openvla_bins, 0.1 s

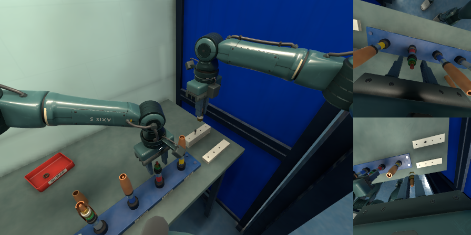R 83 -21 544, -1 77 64, 73 -43 53, 13. L -62 157 523, 0 77 64, -75 42 -51, 46. Base. Camera 598, 0 -77 -64

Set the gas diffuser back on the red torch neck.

128 128 128 128 128 128 14 128 116 118 128 128 128 107 128 128 128
